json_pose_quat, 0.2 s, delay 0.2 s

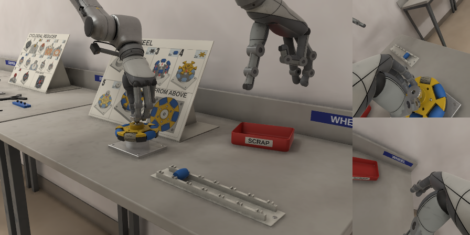R 652 -171 1015, 0 0 -100, 100 0 0, 104, tips 9 -10 133, 26 112 135, 7 113 135, -11 43 71. L 493 152 890, 0 1 -100, -9 100 1, 21, tips 16 -32 133, 26 -72 135, 6 -68 134, -11 -45 61. Camera 243 -661 1114, 39 88 -26, 91 -40 0
{"right": {"position": [0.652, -0.171, 1.015], "rotation": [0.001, -0.707, -0.707, 0.001], "gripper": 0.104, "thumb": [0.009, -0.010, 0.133], "index": [0.026, 0.112, 0.135], "middle": [0.007, 0.113, 0.135], "ring": [-0.011, 0.043, 0.071]}, "left": {"position": [0.493, 0.152, 0.890], "rotation": [0.000, -0.045, 0.999, 0.006], "gripper": 0.021, "thumb": [0.016, -0.032, 0.133], "index": [0.026, -0.072, 0.135], "middle": [0.006, -0.068, 0.134], "ring": [-0.011, -0.045, 0.061]}}

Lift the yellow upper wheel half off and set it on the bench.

{"right": {"position": [0.652, -0.171, 1.016], "rotation": [0.000, -0.707, -0.707, 0.000], "ring": [-0.012, 0.043, 0.072]}, "left": {"position": [0.489, 0.150, 0.891], "rotation": [0.001, -0.059, 0.998, 0.000], "gripper": 0.006, "thumb": [0.018, -0.062, 0.122], "index": [0.023, -0.052, 0.128], "middle": [0.007, -0.057, 0.130], "ring": [-0.011, -0.046, 0.060]}}
